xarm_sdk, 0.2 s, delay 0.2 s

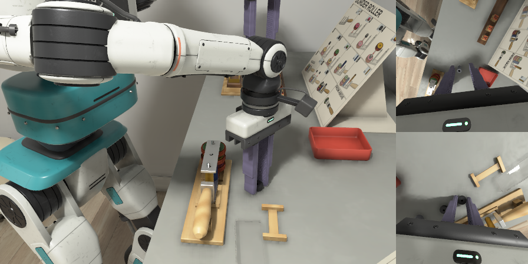R 483 22 835, 0 0 -100, -33 -94 0, 26. L 399 240 1039, 0 0 -100, 60 80 0, 42. Base. Camera 665 -502 1272, -44 74 -50, 87 49 -4
right.set_servo_cartesian([483.2, 22.3, 834.7, -179.7, -0.1, -19.4])
right.set_gripper_position(172)
left.set_servo_cartesian([399.1, 239.6, 1039.4, 180.0, 0.1, 143.2])
left.set_gripper_position(281)
base.move(0.0, 0.0, 0.0)

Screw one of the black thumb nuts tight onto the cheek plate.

right.set_servo_cartesian([482.7, 19.7, 901.4, -179.9, 0.1, -17.3])
right.set_gripper_position(147)
base.move(-0.2, 0.0, 0.0)
